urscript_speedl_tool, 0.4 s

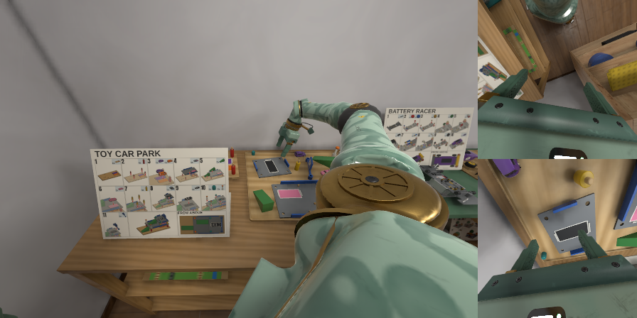R 210 455 649, -24 97 -2, 6 0 -100, 78. L -320 281 -24, 1 100 0, -58 1 -81, 110. Base. Head -54 39. Camera 544, 0 62 78, 100 0 0

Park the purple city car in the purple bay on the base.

speedl(in_tool([0.133, -0.061, -0.046, 0.46, -0.08, 1.47]), a=5) # right
rq_move(74) # right
speedl(in_tool([0.000, 0.000, 0.000, 0.00, 0.00, 0.00]), a=5) # left
rq_move(0) # left
set_base([0.000, 0.000, 0.000])
set_head([0.00, 0.00])
